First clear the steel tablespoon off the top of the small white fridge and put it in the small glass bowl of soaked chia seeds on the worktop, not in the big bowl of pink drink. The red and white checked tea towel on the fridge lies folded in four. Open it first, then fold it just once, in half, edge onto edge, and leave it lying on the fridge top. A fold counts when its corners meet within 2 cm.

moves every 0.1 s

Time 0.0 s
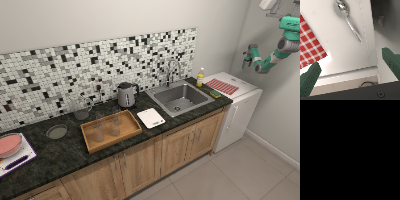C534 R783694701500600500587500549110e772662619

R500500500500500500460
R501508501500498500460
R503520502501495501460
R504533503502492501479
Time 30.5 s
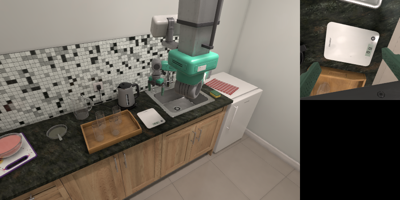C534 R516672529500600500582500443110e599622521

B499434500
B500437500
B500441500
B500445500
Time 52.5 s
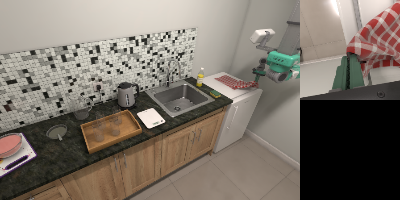C534 R789714643496599489450508586003e857661596

R518538468497500502500
R516542471497500502500e504520459
R514544474498500502500e502517461
R513543477498500502500e500516465
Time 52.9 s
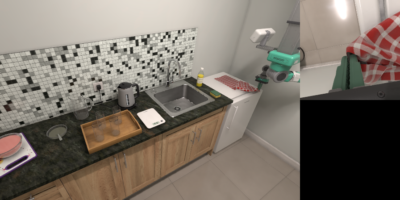C534 R796731631493599486450509586003e859670578

R511540480e499517469
R509531485499500501500
R507522489
R504512494500500501500
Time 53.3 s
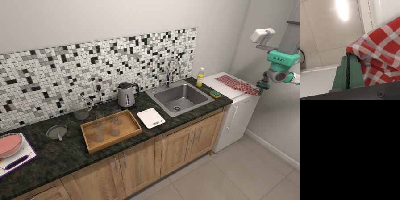C534 R799743625491598484449509586003e858676568

hold
hold
hold
R500500500
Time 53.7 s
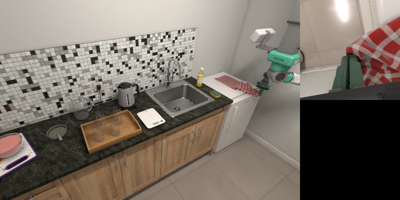C534 R799743625491598485449509586003e858676567

hold
hold
R501500500
hold
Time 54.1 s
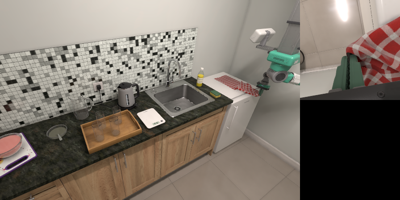C534 R799744625491598485449509586003e858676567

hold
hold
R500500500500500500540
R500500500500500500540
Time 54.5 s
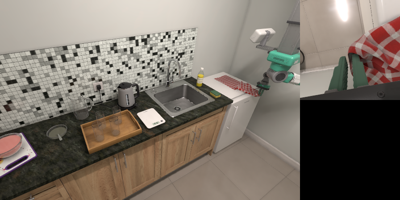C534 R799744625491598485449509586021e858676567

R500500500500500500540
R500500500500500500530
hold
hold
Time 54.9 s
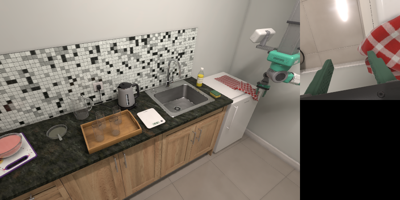C534 R799744625491598485449509586062e858676567

R500492501
R500478501
R497469505500503499538
R493468512500507499500
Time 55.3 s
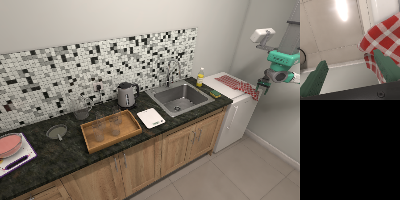C534 R799735627491598485452509587094e859673568

R487475522500512499500
R483486530500516498500
R480494535500519498500
R480498536501520498500
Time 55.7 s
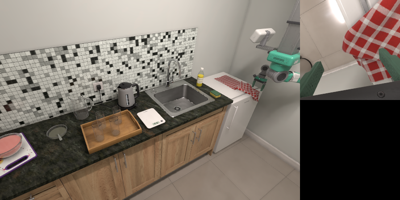C534 R792729639491599487473510596100e858673581

R480499535501520497500
R480499535501520497500
R480499536501520498500
R481498536501520498500
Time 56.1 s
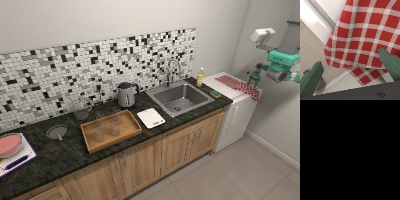C534 R784729653491599490501510600100e853675598

R480499535501520498500e485500536
R480498536501520497500
R481499535501520497500
R481498535501520497500
